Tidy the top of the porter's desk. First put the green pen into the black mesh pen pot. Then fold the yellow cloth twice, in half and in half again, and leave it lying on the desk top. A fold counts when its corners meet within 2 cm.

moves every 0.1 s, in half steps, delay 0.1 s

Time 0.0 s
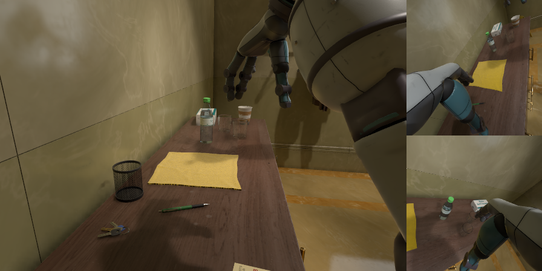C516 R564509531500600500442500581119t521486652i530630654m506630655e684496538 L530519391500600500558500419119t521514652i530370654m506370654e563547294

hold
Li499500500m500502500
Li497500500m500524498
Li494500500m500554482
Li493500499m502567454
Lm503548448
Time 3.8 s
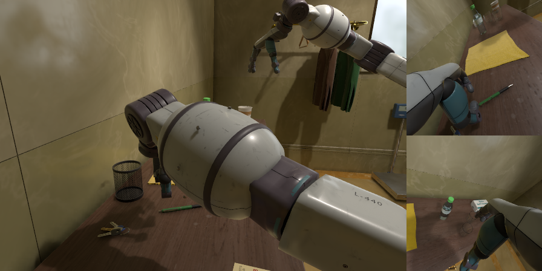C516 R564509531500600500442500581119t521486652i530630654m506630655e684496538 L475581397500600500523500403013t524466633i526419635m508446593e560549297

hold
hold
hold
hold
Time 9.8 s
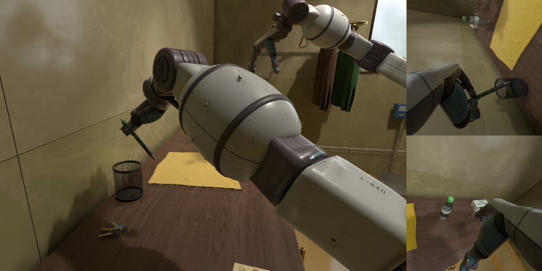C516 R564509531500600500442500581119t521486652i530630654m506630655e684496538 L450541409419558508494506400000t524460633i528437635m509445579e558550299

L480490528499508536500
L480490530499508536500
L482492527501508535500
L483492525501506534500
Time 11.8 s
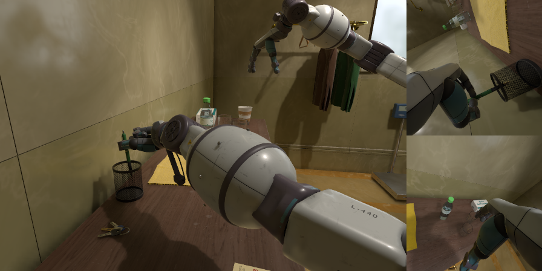C516 R564509531500600500442500581119t521486652i530630654m506630655e684496538 L443557420403517516483500401000t524459633i528437635m509444579e561552296

L501542502
L500532500t502486494i502512493
L502518499t501495498i501504498
Lt500501500i499500500
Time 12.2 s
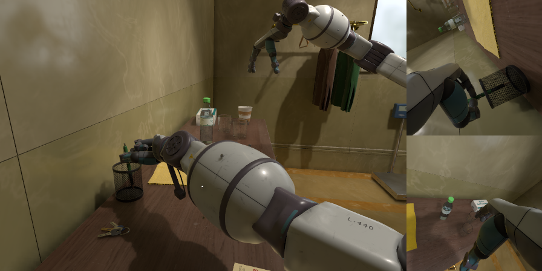C516 R564509531500600500442500581119t521486652i530630654m506630655e684496538 L443565421403517516483500401000t524460633i529437635m509444579e561555296

Li499499500
Lt500501500
Li500499500
Lt501503499i500497500
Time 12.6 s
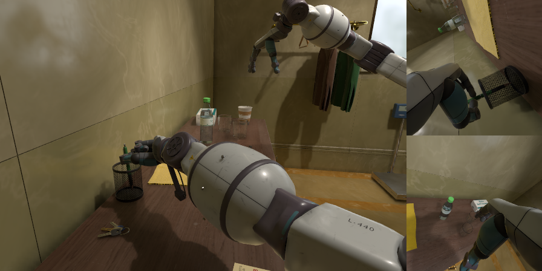C516 R564509531500600500442500581119t521486652i530630654m506630655e684496538 L443565421403517516483500401001t523462634i528435635m509444579e561555296

Lt501507501i499491500m500501504
Lt500508500i498485499m500501508
Lt500503500i498489500m500502509
Lt500499499m499500508
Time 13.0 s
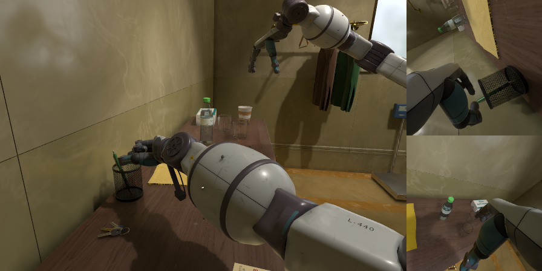C516 R564509531500600500442500581119t521486652i530630654m506630655e684496538 L443565421403517516483500401013t524468634i527424635m509446585e561555296

Lt500496500m499500506
Lt500497500
Lt500497500m500500502
Lt500497500
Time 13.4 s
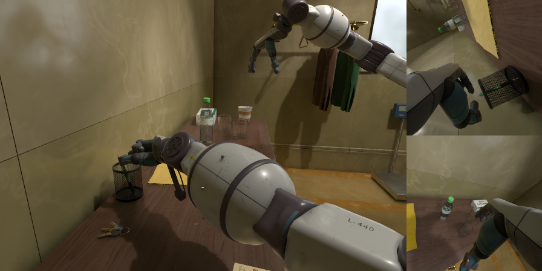C516 R564509531500600500442500581119t521486652i530630654m506630655e684496538 L443565421403517516483500401011t524465634i526421635m508446592e561555296

hold
hold
hold
L506474500t500504500i499495500
L515448499501498497500t500508501i499492500
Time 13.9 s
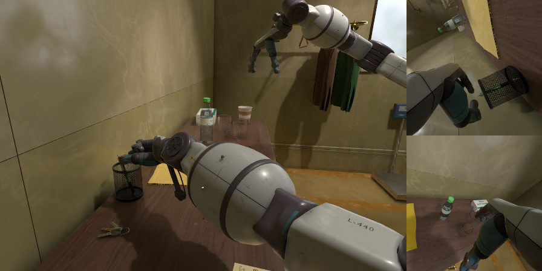C516 R564509531500600500442500581119t521486652i530630654m506630655e684496538 L443565421403517516483500401009t524463634i526421635m508446592e561555296

L527434506504494492500t500511501i499490500
L535434511506490487500t500511502i498489502
L539444521509484482500t497511507i498489508
L538460525512482479500t497508507i498494507
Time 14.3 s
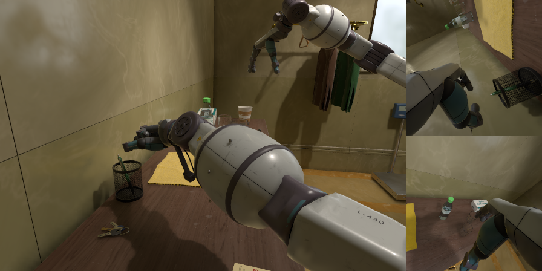C516 R564509531500600500442500581119t521486652i530630654m506630655e684496538 L448553422403522513487503401025t524473635i525410636m508446592e561555296

L536468526512482479500i499496506
L535472522511482482500t499502503e481486519
L532474519510484484500
L524480515508488485500
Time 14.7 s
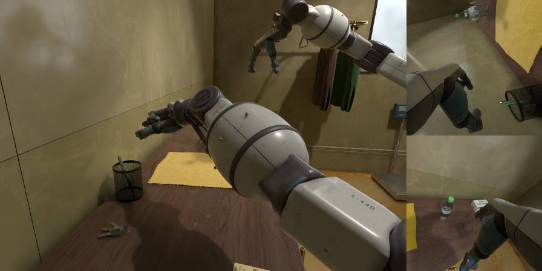C516 R564509531500600500442500581119t521486652i530630654m506630655e684496538 L456546426406535503501513401037t521481642i523402644m508446592e558554299

L514486510t502501500
hold
Lt501501500
hold
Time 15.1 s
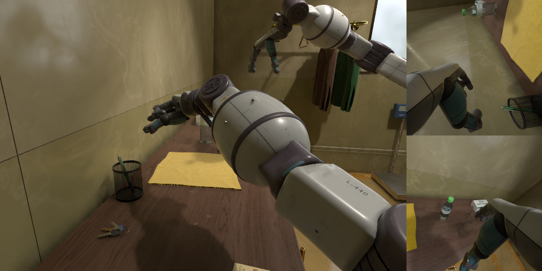C516 R564509531500600500442500581119t521486652i530630654m506630655e684496538 L460544428409541500508516402038t522482643i523402644m508446592e556553302

hold
Lt500503503i500495504m500500505
Lt503511507i501485509m499497524
Lt500522510i504480510m498471551
Lt498525506i505479505m497434554
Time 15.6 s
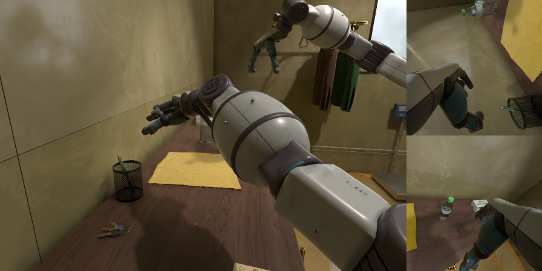C516 R564509531500600500442500581119t521486652i530630654m506630655e684496538 L460544428409541500507516402051t524490648i523391652m508446609e556553302

Lt496519501i506488501m499437535
Lt500508499i504494499m500458510
Lt500504499i502495499m500479500
hold
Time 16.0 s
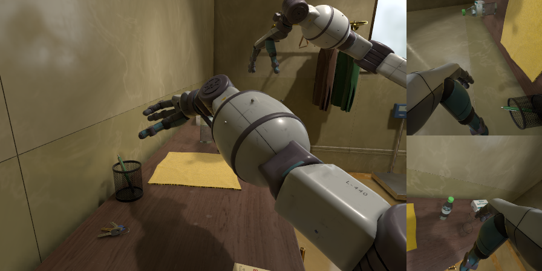C516 R564509531500600500442500581119t521486652i530630654m506630655e684496538 L460544428409541500507516402117t522512652i530373654m506377655e556553302

hold
hold
R488512496500494500500t500501500i500499500m500499500 L510502499506492492500t500495501i500501500m500501500
R476524491500488500500t500504501i500496501m500496500 L521506499512484485500t500491501i500504501m500505500
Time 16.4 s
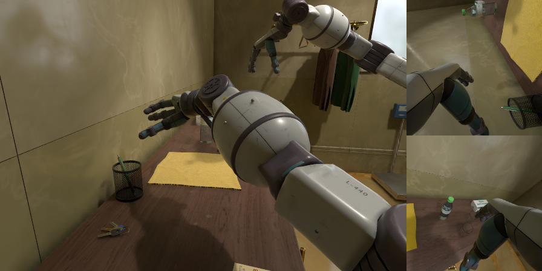C516 R563509530500600500440500580119t521487652i530629654m506630655e684497538 L460544428409542498510517402119t521512652i530371654m506370654e556553302

R465536489500484500500t500507501i500493501m500493500 L529510499515478480500t500489501i500507501m500508500
R460540488501482502500t500509501i500491501m500490500 L532510500514474479500t500489500i500509500m500510500
R458544487501480502500t500510500i500490500m500489500 L534510499516474478500t500490500i500510500m500510500
R457544485501480502500t500511500i500490500m500489500 L535510497516474478500t500489500i500510500m500511500
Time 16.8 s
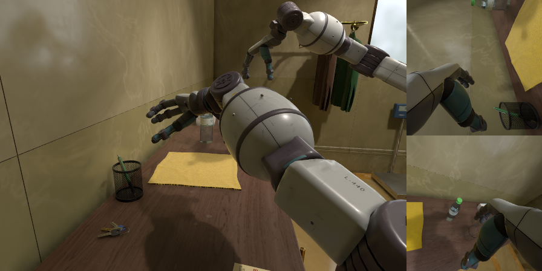C516 R555517528500600500430500572102t522497653i530618655m506619654e679502538 L467546427418556489529525408096t522498653i530382654m506381654e554552304

R457546485501480502500t500511500i500490500m500489500 L534510495518474477500t500489500i500510500m500511500
R457546485501480502500t500511500i500490500m500489500 L533512498518474477500i500510500m500511500
R456546487501480502500t500511500i500489500m500489500 L533512498516474478500t500494500i500510500m500511500
R455546485501480502500t500511500i500490500m500489500 L533512498516474478500t500496500i500511500m500506500
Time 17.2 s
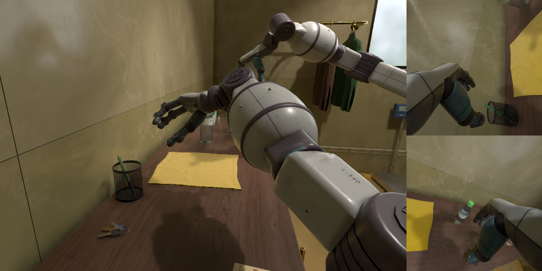C516 R547526525499600501422499562078t522509653i530607655m506607654e676507538 L474549426429568484548530418075t522488653i529393654m506393654e553552305

R457546485499480503500t500506500i500497500m500498500 L532510496516474478500t500497500i500505500m500505500
R457546485499480503500t500499500m500499500 L532510494515474476500t500497500i500504500m500504500
R455544485501478502500t500499500i500498500m500498500 L532512496515474476500t500501500i500501500m500501500
R455546485501478502500t500502500m500498500 L530512496516474478500t500494500i500505500m500502500
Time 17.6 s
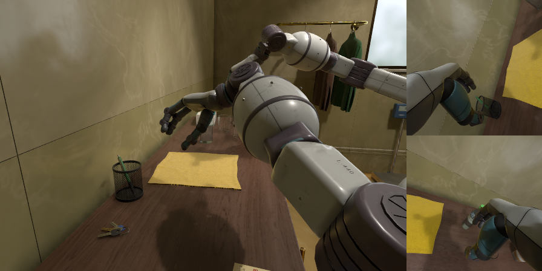C516 R537536521499600501412498548066t522514653i530601655m506601655e668515537 L483552425446582481569530434063t522484653i529401655m506400654e550550309

R457546485501480502500t501514499i500491499m500496499 L530512496516474478500t500499500i500501500
R457546485501480502500t500502500i500499500m500499500 L532512494518474477500t500497500i500502500
R458544487501480502500i500501500 L532512494518474477500t500501500i500498500
R457544485501480502500t499495500 L532512494515474476500
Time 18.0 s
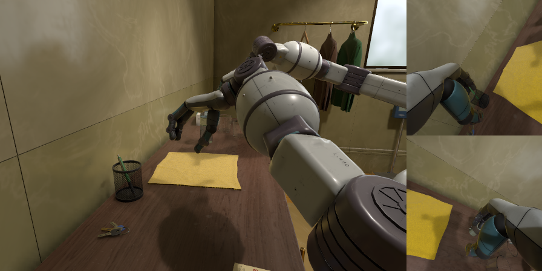C516 R528546518498600501406498534058t522520653i530597655m506599654e662522535 L490555424463592484584526453059t522482653i529403655m506401654e549549310

R458542487501480502500 L532512496515476476500
R462540487501482502500 L532512494516476478500
R466536488499484503500 L531512492516474478500
R469532489499486503500 L529512492516476478500
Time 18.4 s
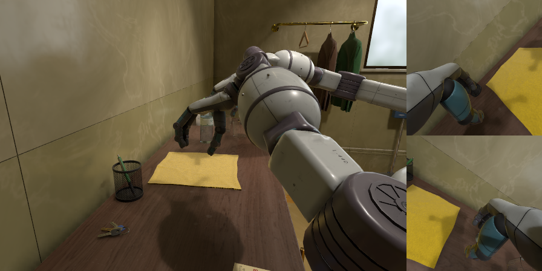C516 R520553516497600501403497523060t521518653i530598655m506599654e658527532 L497558423479597490594517469061t522483653i529402655m506402654e548548311

R473530490501488502500e481508487 L528510495515478480500
R477524493501490502500e492488490 L523510494511482484500
R481518494501490502500e492482490 L520506496508486487500
R486514496500492500500e495492491 L513504496507488489500
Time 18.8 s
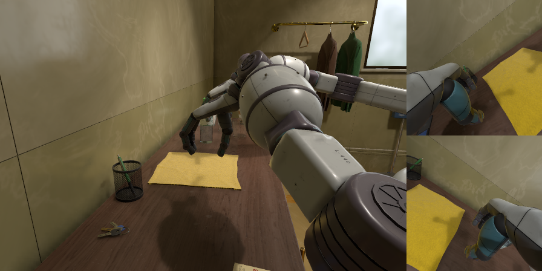C516 R515559514497600500401497514060t521518653i530598655m506599654e654528529 L503560422492600498599507485061t522483653i529402655m506402654e549548311

R491508499 L508502499
R496504501 L502502499501498497500
hold
L500500500
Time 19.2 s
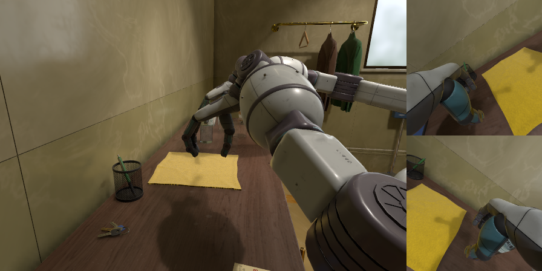C516 R513561513497600500401497511060t521518653i530598655m506599654e653527528 L504561422496600500599504489061t522483653i529402655m506402654e549548310

hold
hold
R487520487e495486491 L490518516
R477538474e484490482 L480536534
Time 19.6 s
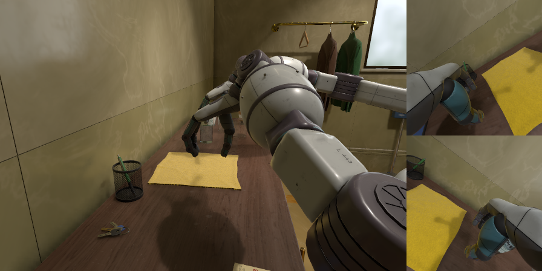C516 R512562512497600500401497511060t521518653i530598655m506599654e652526527 L504562423496600500599504489061t522483653i529402655m506402654e548548311

R465552463e475508475 L471550547
R460558461 L467558553
R459560459 L466560558
R463562458 L468562555
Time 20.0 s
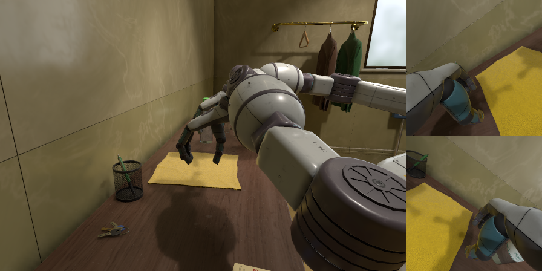C516 R505574504497600500401497511060t521518653i530598655m506599654e645530521 L497573434497600500599503489061t522483653i529402655m506402654e544544318

R467560465 L472560549
R474560473 L478560541
R484558484 L485558526
R492550490501500502500 L494554513502500499500
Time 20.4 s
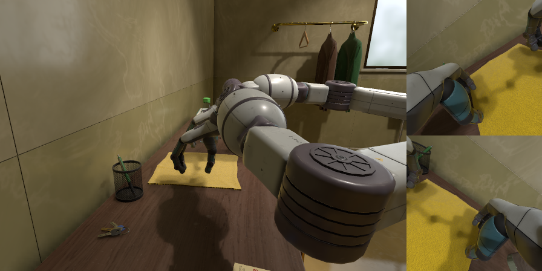C516 R499585498497600500401497511060t521518653i530598655m506599654e641535517 L492584442497600500599503489061t522483653i529402655m506402654e541542324

R499542496 L497546503
R499532498 L500534500
R500518500 L500520500
Lt500499500
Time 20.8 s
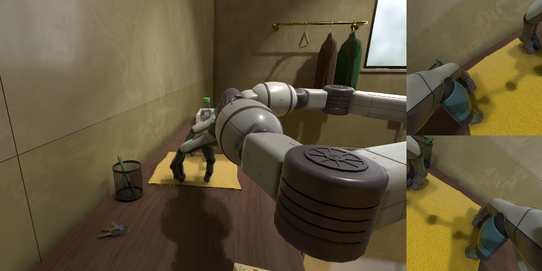C516 R499592497496600500401496511060t521518653i530598655m506599654e640539516 L492592443497600500599503489060t521482653i529401655m506402654e540543324

hold
hold
R498508501t501499501 L499512498i501501500
R498510501t501502501i500498500m500498500 L499510498t500499500i501502500m500502500
Rt500505501i500495500m500495500 Lt500496500i500505500m500505500
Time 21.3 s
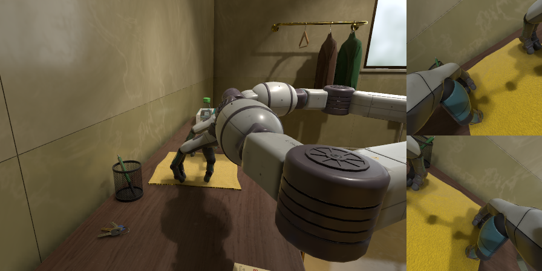C516 R499592497497600500401497511060t521518653i530598655m506599655e640540516 L492592443497600500599503489060t521482653i530402655m506401654e540543324

Rt500505500i500495500 Lt500496500i500505500
Ri500495500m500495500 Li500505500m500505500
Rt501505500i500494500m500495500 Lt500496500i500505500m500505500
Rt501505500i500494500m500495500 Li500505500m500505500
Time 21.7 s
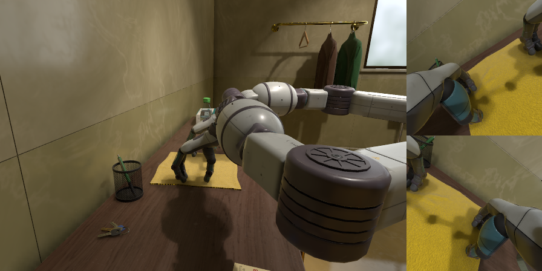C516 R499592497497600500401497511052t521521653i530593655m506593654e640539516 L492592443497600501599503489053t521480653i530407655m506407654e540543324

Ri500494500m500495500 Lt500495500i500505500m500505500
Rt501506500i500494500m500495500 Li500505500m500505500
Ri500494500m500495500 Lt500495500i500505500m500505500
Rt501506500i500494500m500495500 Lt500495500i500505500m500505500
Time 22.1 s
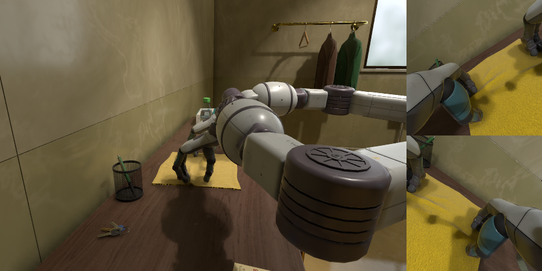C516 R499592497497600500401497511043t521522654i530585655m506587654e640539516 L492592443497600501599503489046t521479653i530413655m506413654e540543324

Rt500507500i500494500m500495500 Lt500494500i500505500m500505500
Rt500507500i500494500m500495500 Li500505500m500504500
Rt500508500i500493500m500495500 Lt500494500i500505500m500504500
Rt501508499i500493499m500495500 Lt500494500i500506500m500504500
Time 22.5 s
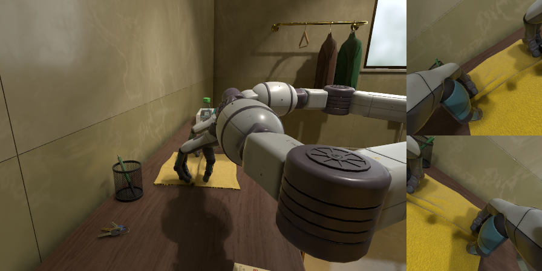C516 R499592497497600500401497511033t521527654i530578655m506580655e640539516 L492592443497600501599503489038t521477653i530419655m506419654e540543324

Rt501509499i500493499m500495500 Lt500493500i500506500m500504500
Rt501508499i500494500m500495500 Lt500493500i500506500m500504500
Rm500495500 Lt501492500i500506500m500504501
Rt500506500i500495500m500495500 Lt501496500i500506500m500504501
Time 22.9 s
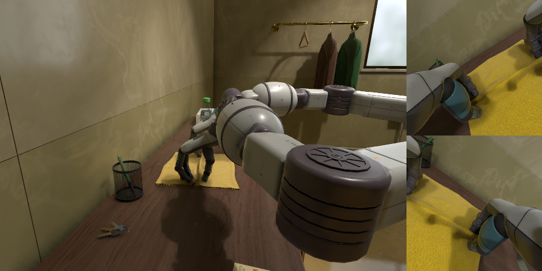C516 R499592497497600500401497511018t521534653i530571655m506574655e640540516 L492591443497600501599503489028t521473654i530425655m506424654e540543324

Rt500505500i500493500m500495500 Lt501498500i500507500m500505500
Rt500506500m500495500 Li500507499m500506499
Rt500506500i500493499m500495500 Li500507499m500506499
Rt500506500m500495500 Li500507499m500505500
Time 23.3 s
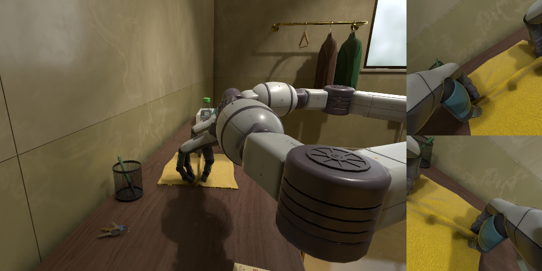C516 R499592497496600500401496511006t521539654i530564655m506567655e640540516 L492591443497600501599503489018t521471654i530434655m506431654e540543324

Rt500504500m500495500 Lm500504501
Rt500502499m500495500 Li500504499m500504500
Rt501514496i500491497m500497498 Lm500505500
Rt502524492i499484493m500494496 Lt500494500i500501500m499500500
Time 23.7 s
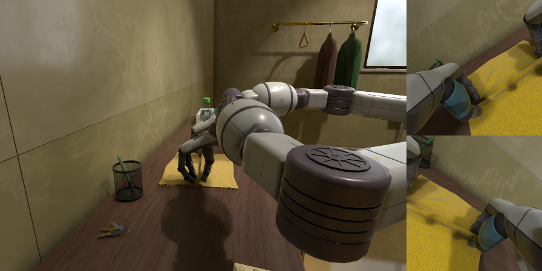C516 R499592497497600500401497511002t521540654i530562655m506562655e640540516 L492591443497600501599503489013t521471654i530439654m506436654e540543324

Rt503533488i498479491m501493495 Lt501484497i499506498m500502499
Lt502473493i499514494m500506496
Lt503467489i499519491m501510495
Lt503471491
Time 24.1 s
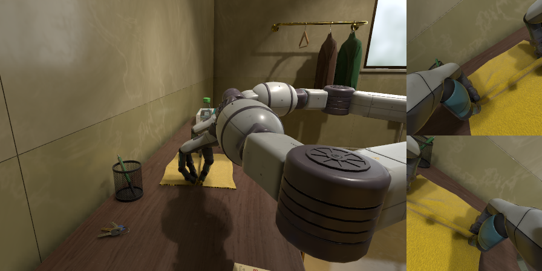C516 R499592497496600500401496511000t522542654i532561654m507561653e640540516 L492592443497600500599503489004t522464653i530441654m506439653e540543324

Lm501506497
Lt503471491m501506497
Lt503471490m500507497
Lt503471490
L496510499i500518492
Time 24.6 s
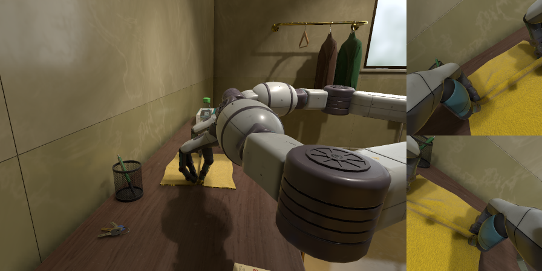C516 R499592497496600500401496511000t522542654i532561655m507561653e640540516 L492592443497600501599503489002t522463653i529440654m506441652e540543324

Lt503470490m501507497
hold
Lt503471491i500517492
R498504501 Lt502479494i500507497m501499499
R498496501 L497508499t501493498i501490502m500487501
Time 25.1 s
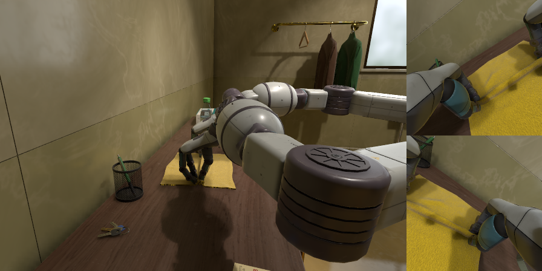C516 R499592497496600500401496511000t522542654i532561655m507561653e640540516 L492592443497600501599503489001t521462653i528440654m505442653e540543324

R498490501 Lt500504500i501479501m500482501
R498486501 Lt500507500i501480500m500478501
R498486501 Lt499508501i501479500m500481501
R498490501 Lt499501501i501492499m500492501
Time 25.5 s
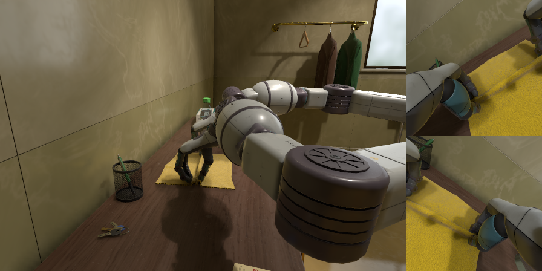C516 R499590497497600500401497511000t522542654i532561655m507561653e640539516 L492592443497600501599503489022t522463652i530422655m506421654e540543324

R498494501 Lt500503501i500494499m500495501
Lt500507501i500494499m501495501
Lt500512500i500494500m501491500
Lt500517500i500495501m501488500
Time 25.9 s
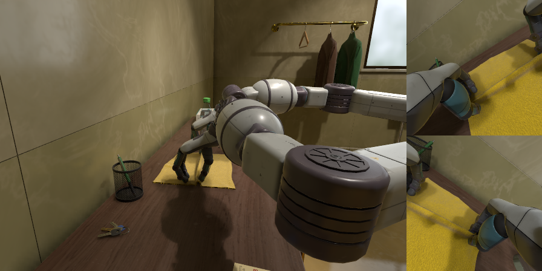C516 R499589497496600500401496511000t522542654i532561655m507561653e640538516 L492592443497600501599503489032t521465653i530412654m506413654e540543324

Lt500521500i500495501m500486499
Lt500523500i500492501m500486500
Lt500521499i500491500m499488499
Lt500516499i499492500
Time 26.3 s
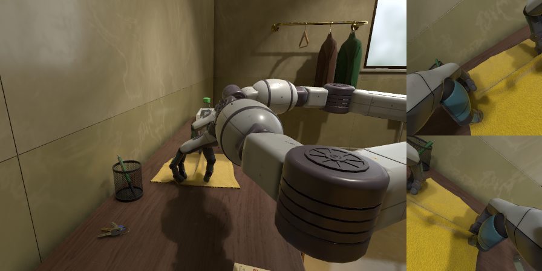C516 R499589497496600500401496511000t522542654i532561655m507561653e640538516 L492592443497600501599503489064t521484653i530404655m507397654e540543324

Lm499497500
Lt500494501i500506500m500501501
Lt501479500i500514498m500507500
Lt501468497i500520497m500511499
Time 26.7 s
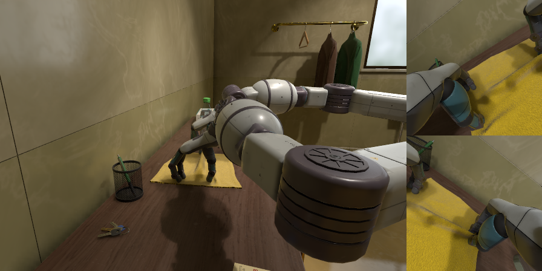C516 R499589497496600500401496511000t522542654i532561655m507561653e640538516 L492592443497600500599503489066t522487653i530406654m506394654e540543324

Lt502471496i500516497m500510499
Li500511499m500510500
Lt500497500i500504500m500507500
Lt499505502i500500501m500505501
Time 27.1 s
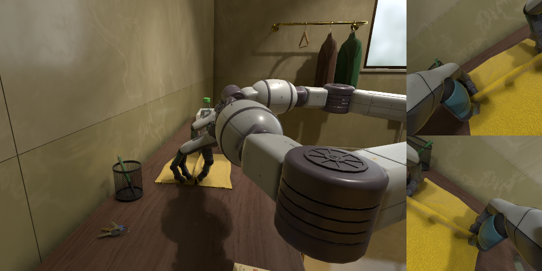C516 R499589498497600500401497511000t522542654i532561655m507561653e640538516 L492592443497600500599503489025t523459649i530422652m506406653e540543324

Lt499507503m500503501
Lt499507503i500499502m500502501
Lm500502501
Lt499505501i500499501
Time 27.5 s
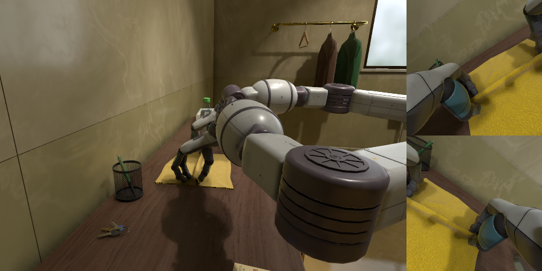C516 R499589498496600500401496511000t522542654i532561655m507561653e640538516 L492592443496600500599504489028t522463652i530421653m506409654e540543324

L500506500t499502501i500502500m500503500
Lt500493499i500507499m500506499
Lt501483495i500513496m500509498
Lt502477493i500516495m500510498
Lt502481494i500512496m500508498
